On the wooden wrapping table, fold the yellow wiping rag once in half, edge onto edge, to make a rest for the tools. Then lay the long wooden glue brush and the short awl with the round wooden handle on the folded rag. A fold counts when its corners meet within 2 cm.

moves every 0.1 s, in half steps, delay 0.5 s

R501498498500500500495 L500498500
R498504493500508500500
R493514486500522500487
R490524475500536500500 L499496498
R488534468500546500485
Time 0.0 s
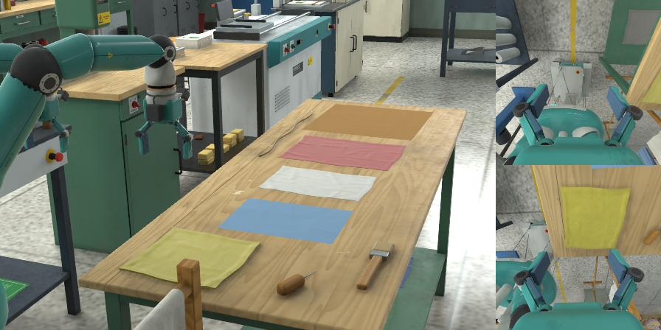C519 R450622623500600500593500463096e400562572 L368633676500600500593500463096e306574640

R486538465500550500500
R484540465500552500490
R484540465500554500500
R484538465500554500489
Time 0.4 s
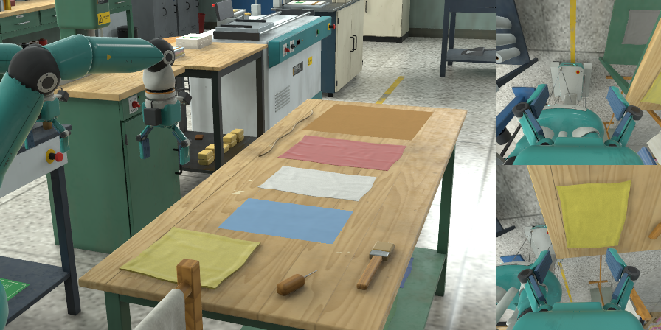C519 R449625620500600500586500449083e398561569 L368633676500600500593500463096e306574640

R487538463500552500500
R487540463500552500489
R486538465500552500500
R484538465500552500489
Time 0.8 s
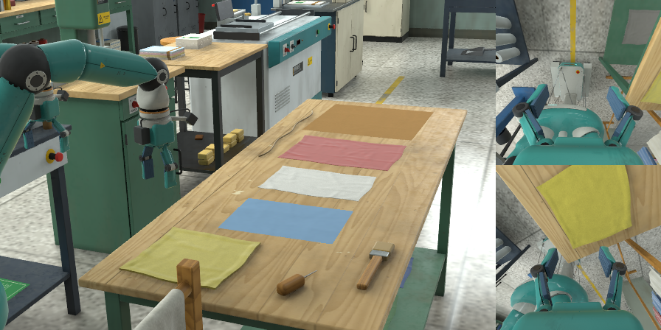C519 R445635613500600500560500420068e396559564 L368633675500600500593500463096e306574640

R484538465500554500500
R486538465500554500489
R486540465500552500500
R487540463500552500494
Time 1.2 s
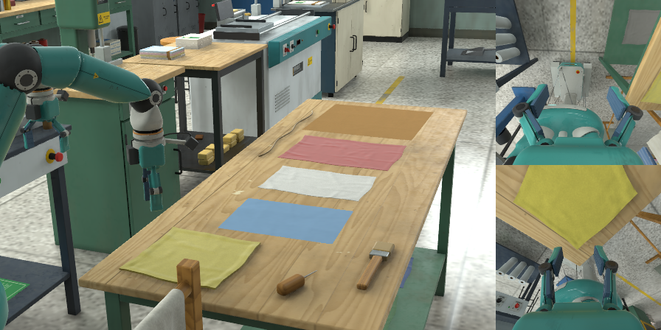C519 R442644605500600500524500403052e394558560 L368633675500600500593500463096e306574640

R487532470500546500500
R490522477500534500500
R495512486501518498500
R499504496501506498500
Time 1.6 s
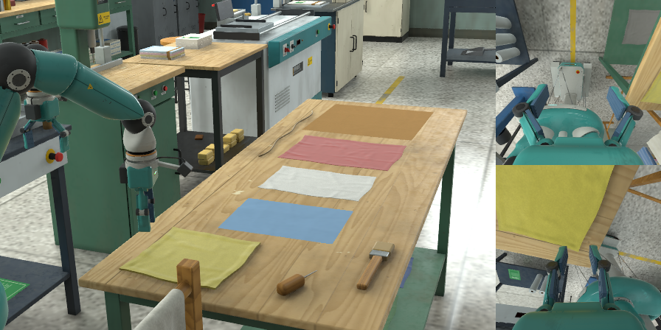C519 R439653598500600500484500401036e393558557 L368633675500600500593500463096e306574640

hold
hold
hold
hold
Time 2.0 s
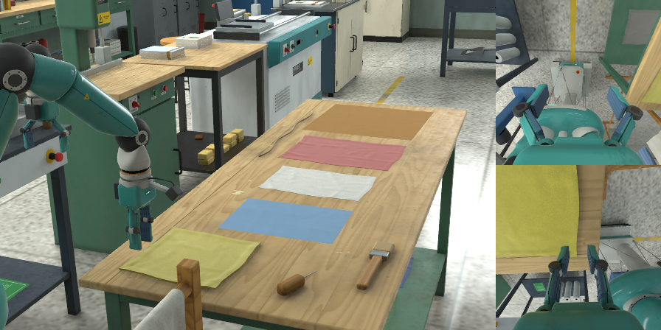C519 R437659593500600501459501409032e392557556 L368633675500600500593500463096e306574640

R499496498
R499494498
hold
hold
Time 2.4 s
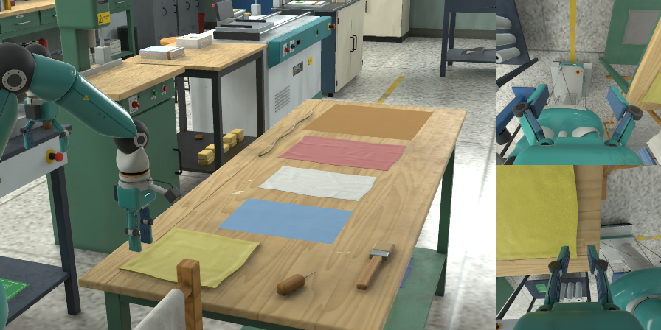C519 R437659593500600500458501409032e392557556 L368633675500600500593500463096e306574640

R502500499
R514512493
R530526489
R543540484
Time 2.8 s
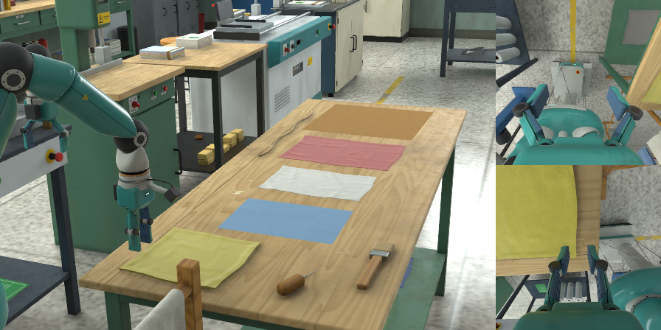C519 R437659593500600500458501409032e392557556 L368633675500600500593500463096e306574640

R549548480
R540546482
R528538489
R514532495
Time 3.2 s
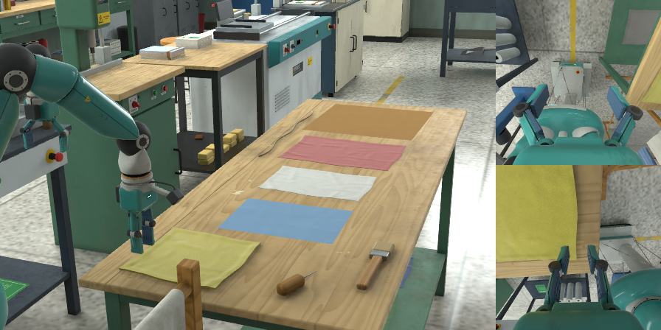C519 R440662592500600500458500409032e395559557 L368633675500600500593500463096e306574640

R503528497
R499520498
R500512500
hold
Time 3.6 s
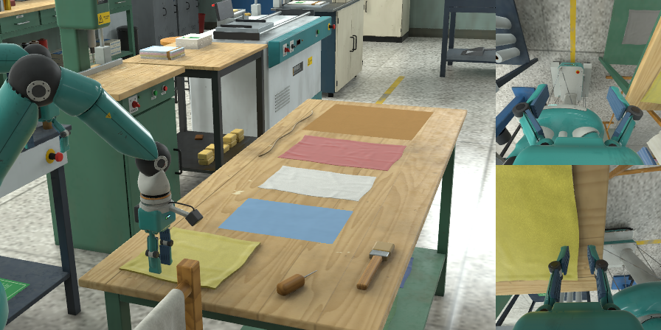C519 R449672588500600501458500409032e404564560 L368633675500600500593500463096e306574640

R500502500500500500490
R501502502
R502502507498500501480
R502502509
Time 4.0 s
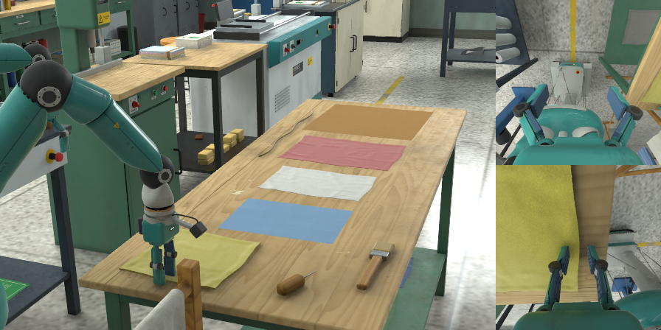C519 R449677588500600501458501409032e407567561 L368633675500600500593500463096e306574640

R502504509499500502493
R504502509500500500494
R502502507
R501502504
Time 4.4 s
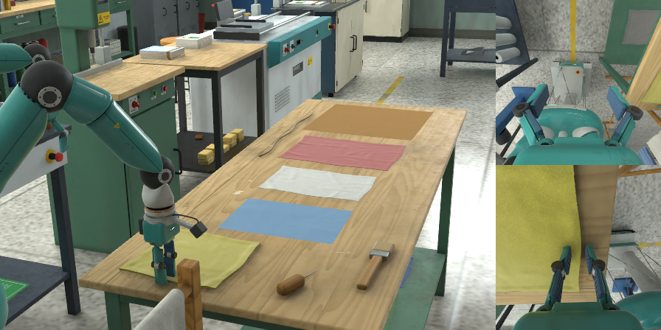C519 R450677589501600500458501409014e407567561 L368633675500600500593500463096e306574640

hold
R500500500
hold
hold
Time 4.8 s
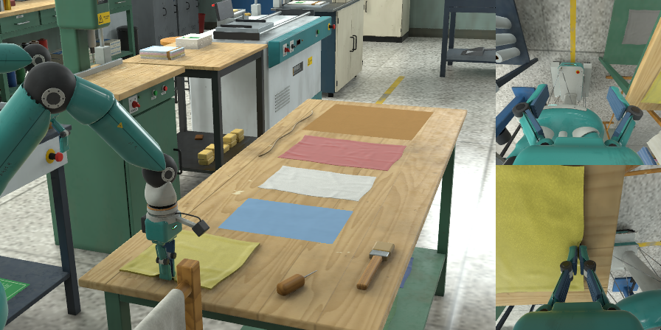C519 R451677590500600500458500409003e408568562 L368633675500600500593500463096e306574640

R501496504493500504500
R504490509483500508500
R506486516474500512500
R508480519467500514500 L500498500
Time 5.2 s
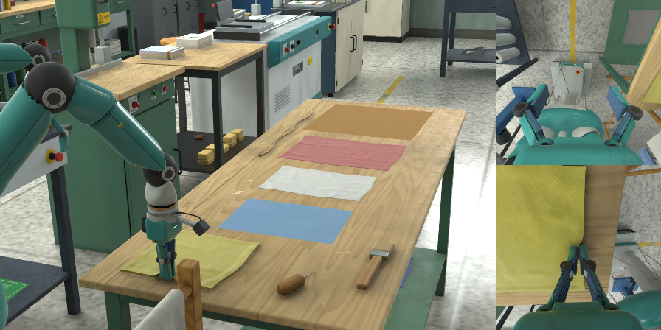C519 R451677591500600500458500409003e408568562 L368633675500600500593500463096e306574640

R510478523465500514500
R513478528467500514500
R516476535469500515500
R518474542472500513495
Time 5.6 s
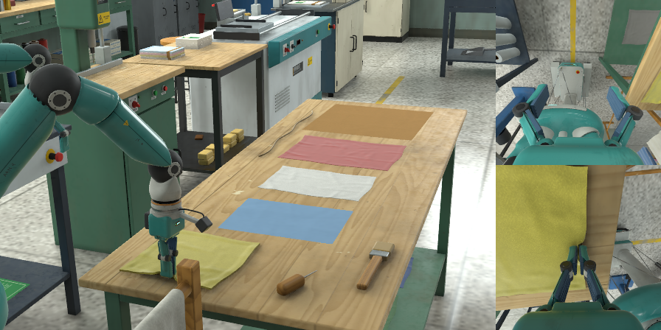C519 R451675593495599489459488410003e411570567 L368633675500600500593500463096e306574640

R522476551481500508500
R526478560
R528480565505500497500
R531484570514500493500
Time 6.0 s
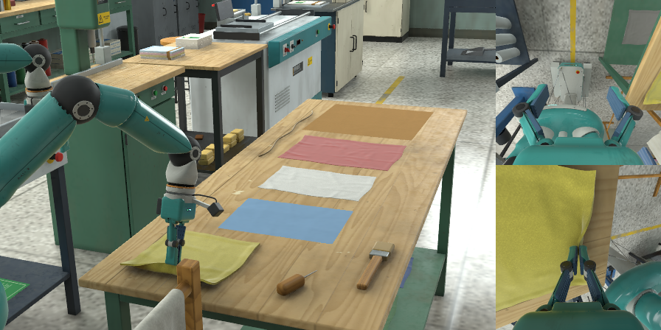C519 R454671599484592465462462416003e417579579 L368633676500600500593500463096e306574640

R531490570521500491500
R532496568526498488500
R530502566531500485500
R527508561533500486500
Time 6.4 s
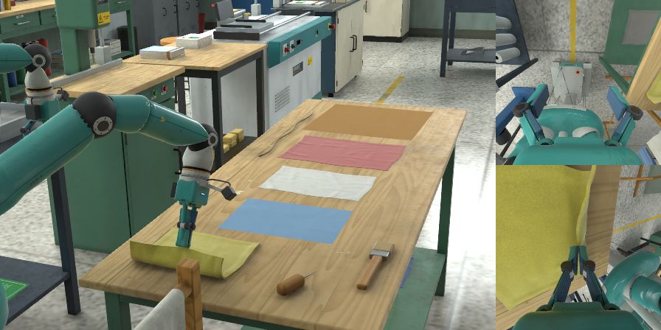C519 R460666611481589459463455419001e420589590 L368633676500600500593500463096e306574640

R525514554531500485500
R523518547528500489500
R520522542521500491500
R517526538517500492500
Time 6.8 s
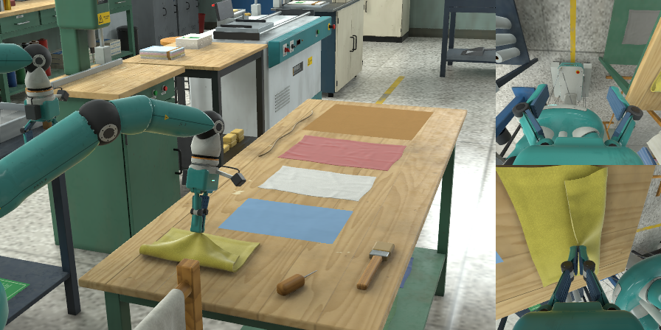C519 R467665627489596475460473413001e421593594 L368633676500600500593500463096e306574640

R511520528512500495500
R508512517507500498500
R506504508
R501500502502500499500
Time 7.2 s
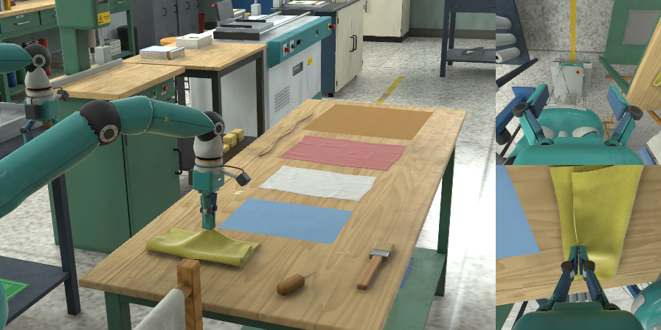C519 R472670637497600494458493409001e421594595 L368633676500600500593500463096e306574640

hold
hold
R493490486500500500522
R490484475
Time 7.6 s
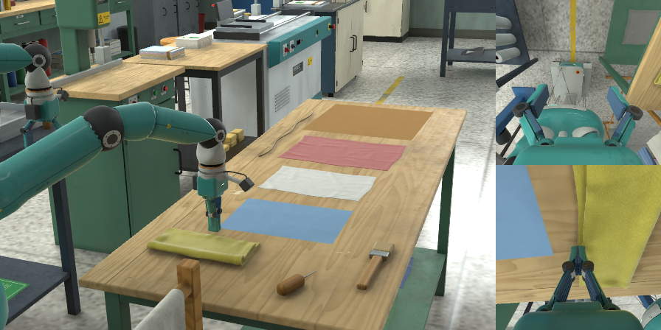C519 R474673642499600499458499409000e422597596 L368633676500600500593500463096e306574640

R492494477
R495512486
R497522495
R499516498
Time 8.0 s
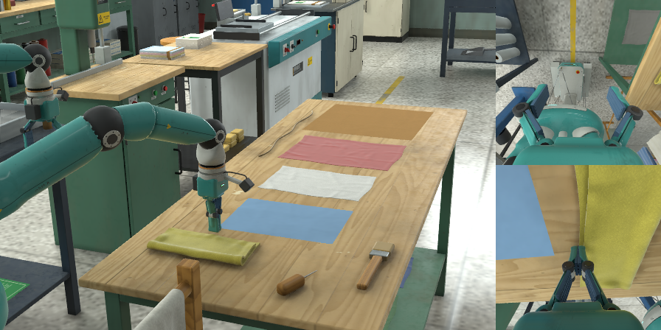C519 R474673641500600500458500409000e422595595 L368633676500600500593500463096e306574640

R499506498
R499502498500500500490
R499500496
R496500493500500500490
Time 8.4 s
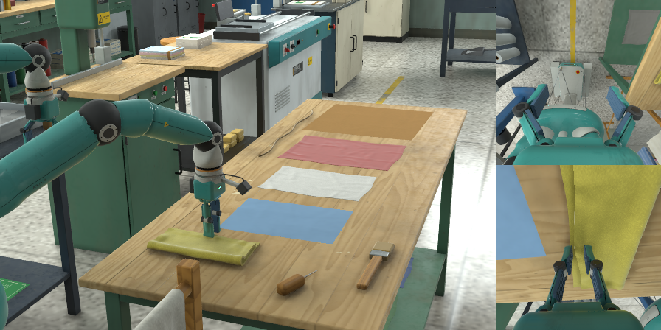C519 R472675638500600500458500409022e421593593 L368633676500600500593500463096e306574640

R494500490
R496500491500500500493
R500500494500500500494
R501498498
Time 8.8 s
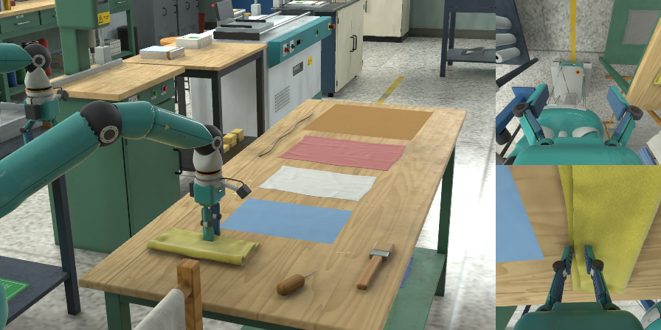C519 R472676638500600500458500409021e422593593 L368633676500600500593500463096e306574640

hold
hold
R500498500
hold
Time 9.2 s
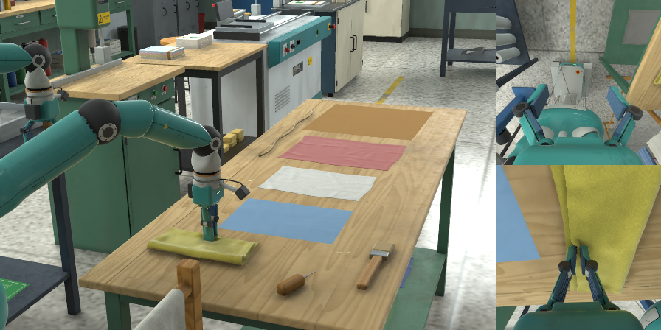C519 R472676636500600500458500409005e421592591 L368633676500600500593500463096e306574640

hold
R497496495509500496500
R494492490519500492500
R492488483525500490500
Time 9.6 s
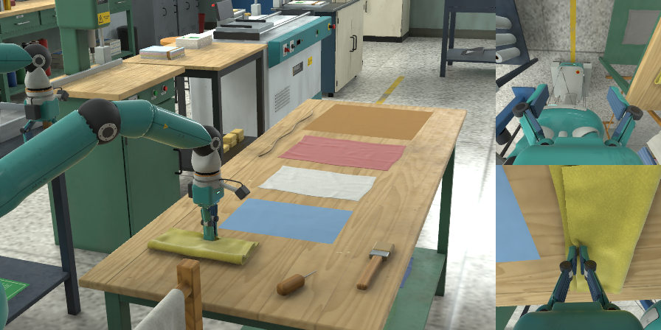C519 R472676636500600500458500409004e421592591 L368633676500600500593500463096e306574640

R492486481530500487500
R491484479533500486500
R488480474533500486500
R486478467533500486500
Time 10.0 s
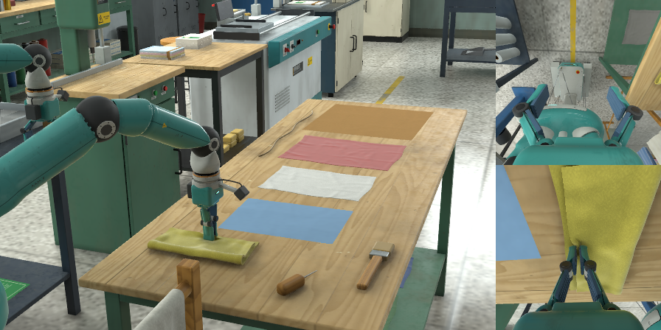C519 R471675635503600506458507409004e420588588 L368633676500600500593500463096e306574640

R483476462531500485500
R481476454521500489500
R477476444512500495500
R474480440
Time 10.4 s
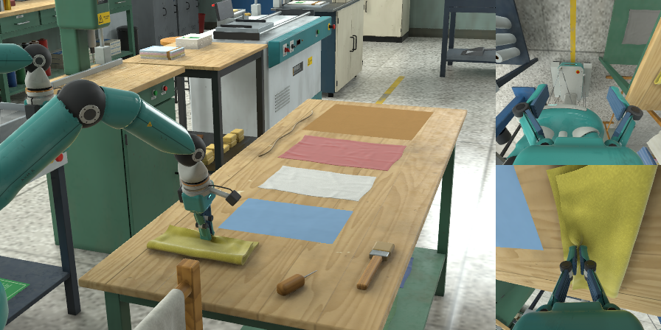C519 R469673631513595529460532414004e416577576 L368633676500600500593500463096e306574640

R471484437498500501500
R470492434490500506500
R470500434483498508500
R471510437477498510500
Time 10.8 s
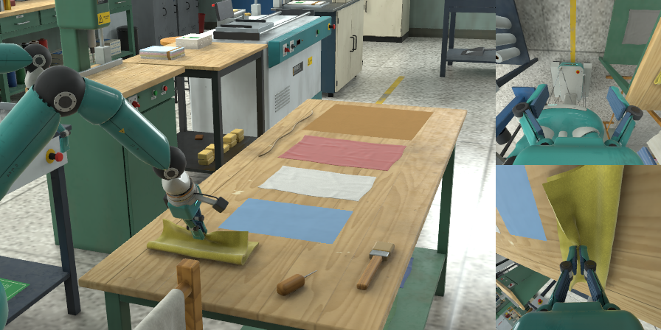C519 R465668621521587544463549421004e409568564 L368633676500600500593500463096e306574640

R471516439471500515500
R474520442467500516500
R479520447465500514500
R483522456465500514500
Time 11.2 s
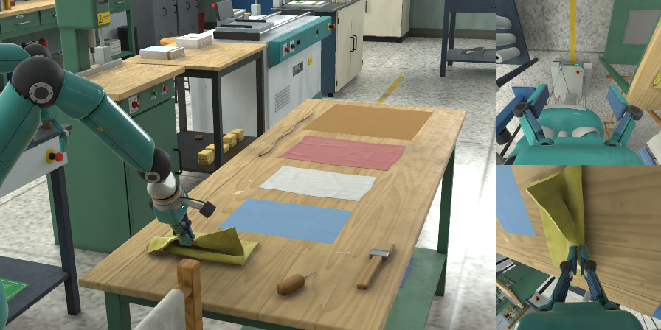C519 R458666607518590539462543418004e403564558 L368633676500600500593500463096e306574640

R485522463467500514500
R491518473477500510500
R494512482486500505500
R496506491493500502500
